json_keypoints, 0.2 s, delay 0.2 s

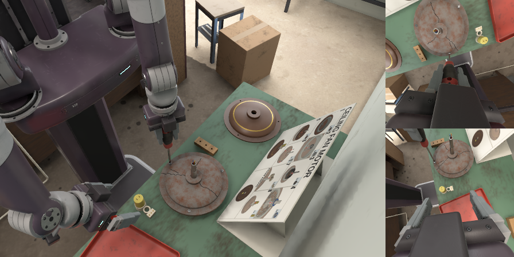R 369 -183 206, 4 58 -82, 100 -7 0, 94. L 327 32 207, 0 0 -100, -49 -87 0, 33. Base. Camera 676 -288 865, -38 47 -80, 78 63 0
{"right": {"points": [364.0, -252.2, 304.1, 312.0, -179.2, 206.0, 425.7, -187.1, 206.1]}, "left": {"points": [327.3, 32.2, 327.4, 314.2, 8.8, 207.5, 340.2, 55.1, 207.3]}, "base": [0.0, 0.0, 0.000]}

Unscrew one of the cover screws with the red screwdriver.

{"right": {"points": [364.2, -252.1, 304.1, 312.1, -179.1, 205.9, 425.8, -187.0, 206.0]}, "left": {"points": [323.8, 28.8, 327.8, 303.6, 20.0, 207.9, 343.2, 37.8, 207.8]}, "base": [-0.1, 0.1, 0.000]}
